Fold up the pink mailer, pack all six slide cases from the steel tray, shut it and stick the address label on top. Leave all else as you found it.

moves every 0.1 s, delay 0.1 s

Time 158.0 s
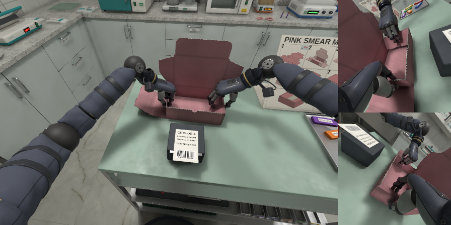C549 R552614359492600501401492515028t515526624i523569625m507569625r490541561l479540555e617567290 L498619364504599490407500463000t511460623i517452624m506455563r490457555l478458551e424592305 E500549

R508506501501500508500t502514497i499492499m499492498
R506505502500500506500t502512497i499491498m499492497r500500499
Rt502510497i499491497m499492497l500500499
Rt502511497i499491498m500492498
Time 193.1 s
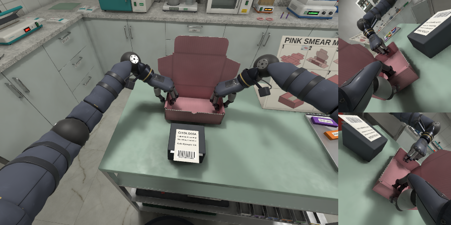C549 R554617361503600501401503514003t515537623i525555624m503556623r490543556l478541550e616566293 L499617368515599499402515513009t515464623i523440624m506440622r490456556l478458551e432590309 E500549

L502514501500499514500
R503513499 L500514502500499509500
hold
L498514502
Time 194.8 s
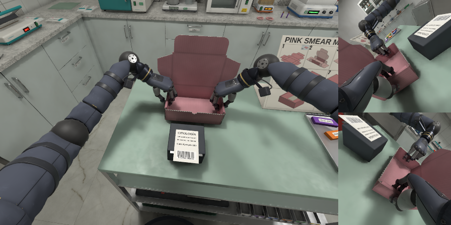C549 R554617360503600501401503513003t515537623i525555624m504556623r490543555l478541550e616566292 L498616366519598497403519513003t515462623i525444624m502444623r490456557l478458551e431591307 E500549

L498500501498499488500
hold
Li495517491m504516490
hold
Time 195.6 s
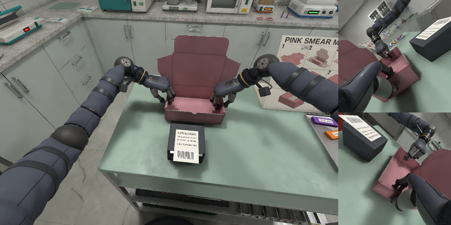C549 R554617360503600501401503513003t515537623i525555624m504556623r490543555l478541550e616566292 L498616366533594496407533513004t515462623i522443624m507443624r490456557l478458551e430594305 E500549

L501507499t503473487i499514493m498512493
L501508499498500498500t503477490i499511495m497510494
L501510499t503479492i499510496m496509495
L502512499t502482493i498509496
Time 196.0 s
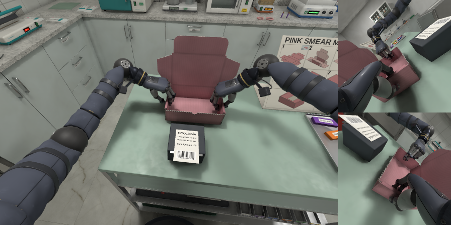C549 R554617360503600501401503513003t515537623i525555624m504555623r490543556l478541550e616566292 L498616366535593496407536512004t515462623i523443624m507443624r490456557l478458551e430595304 E500549

L502514499t502483494m498508496
L502517500t503484495i499508497m499508496e499503498
L502518501t502483494i500506498m500506497
R503513499 L503519501
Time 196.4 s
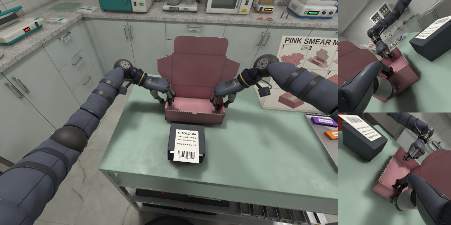C549 R554617360503600501401503513003t515537623i525555624m504556623r490543556l478541550e616566293 L498617366536593496408536513005t515463623i523443624m506443624r490456557l478458551e429595305 E500549

Lt502484494m500506497
hold
Lt502485495i499506498
L503518500
R503509499e500498499 L503515500e503501498
R503503499e500492499 L503508500e504495498
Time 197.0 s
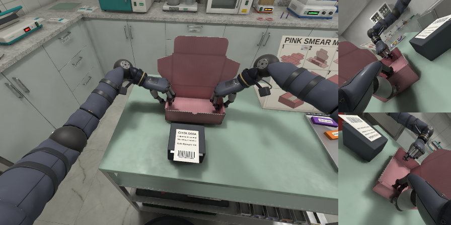C549 R554617360503600501401503513003t515537623i525555624m504556623r490543556l478541550e616566293 L498617367536593497408536513005t515462623i523442625m507442624r490456557l478458551e429595305 E500549

R503494499e500485499 L503500500e504487498
R502483500e500479500 L503489500e502481499
R500473500e500476501 L500476500e500478500
R498474499e500478501 L499474499e500479501
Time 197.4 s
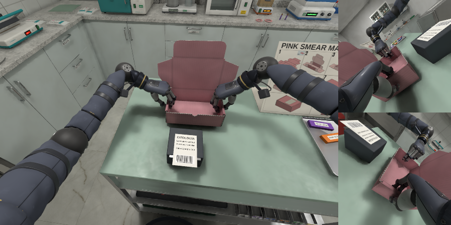C549 R555620359504600499401504513003t516537623i525555624m504556623r490543556l478541550e615567291 L498620365535594495407535512005t515462623i524441625m507442625r490457556l478458551e429597303 E500549

R498478500e499480501 L499478499e500480500
R499481500e499481500 L500481500e500480499
R500482500e500480500 L501481500e500480499
R500481500e500480500 L501481499e500480499
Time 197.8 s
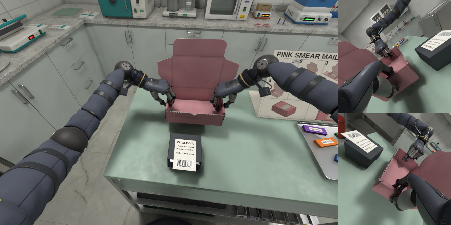C549 R554618359504600499401504513003t516537623i525555624m504556623r490543556l478541550e616567291 L498619365535593495407536512005t515462623i524441625m507442625r490457556l478458551e429597303 E500549

R499479500e500479500 L500479499e500480500
R499481499e500480500 L500480500e500481500
R499483500e500482500 L500483500e501482500
R500482500e500482500 L501483500e501481499
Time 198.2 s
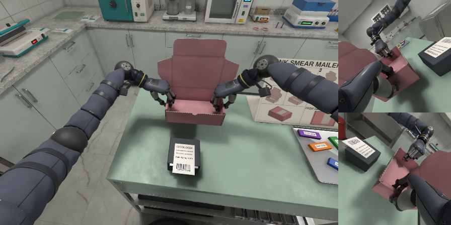C549 R554618359504600499401504513003t516537623i525555624m504556623r490543556l478541550e616565292 L498619365535593494407536512005t515462623i524441625m507442625r490457556l478458551e429595303 E500549

R500482500e500481500 L501482500e500480499
R500485500e499482500 L500485499e501482499
R499492500e499488500 L500491499e501489499
hold
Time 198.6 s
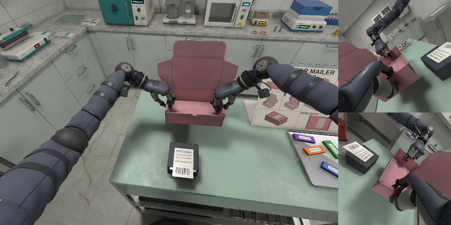C549 R555620359504600499401504513003t516537623i525555624m504556623r490543556l478541550e615567291 L498621365535593494407536512005t515462623i524441625m507442625r490457556l478458551e429597303 E500549

hold
hold
hold
R499498499
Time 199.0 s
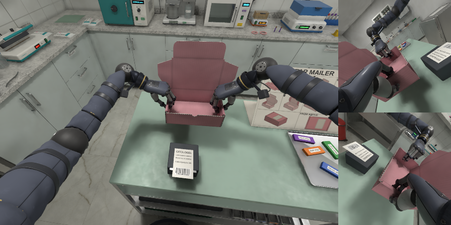C549 R555621359504600499401504513003t516537623i525555624m504556623r490543556l478541550e615566291 L498621365535593494407536512005t515462623i524441625m507442625r490457556l478458551e429596303 E500549

B500500501
B500500507
B499500515
B498500524
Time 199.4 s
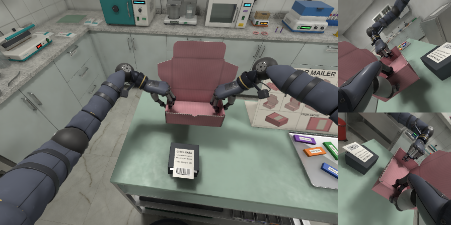C549 R554620359504600499401504513003t516537623i525555624m504556623r490543556l478541550e616566291 L498621365535593494407535512005t515462623i524442625m507442625r490457556l478458551e430596304 E500549

L498499500 B498500531
R497499500 L498499499 B498500539
Lt501487495 B498500545
B497500552
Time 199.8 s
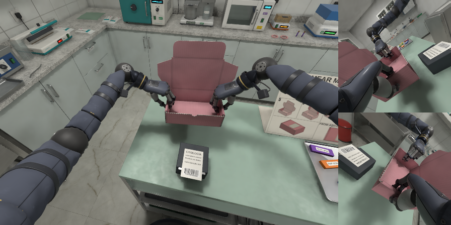C549 R554620359504600499401504513003t516537623i525555624m504556623r490543556l478541550e616566290 L498621365535593494407535512005t515462623i524441625m507442625r490457556l478458551e431596304 E500549

R499499500 L500500500 B497500558
B497500563
L499499499 B496500568
R498499500 B496500572
